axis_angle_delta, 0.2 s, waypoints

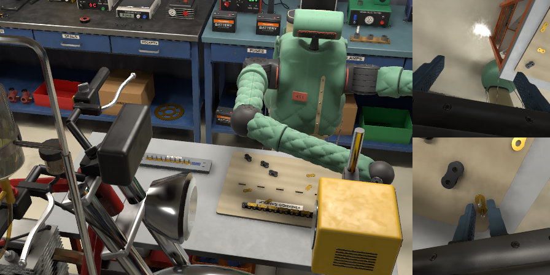R 833 189 28, 0 0 -100, -47 88 0, 20. L 647 427 278, 0 0 -100, 0 -100 0, 110. Base. Camera 2142 -201 1342, -79 -11 -60, -12 99 -1

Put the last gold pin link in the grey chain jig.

right position: 0.0 0.0 -0.1
left position: 0.0 0.0 0.0
base: 0.0 0.0 0.0
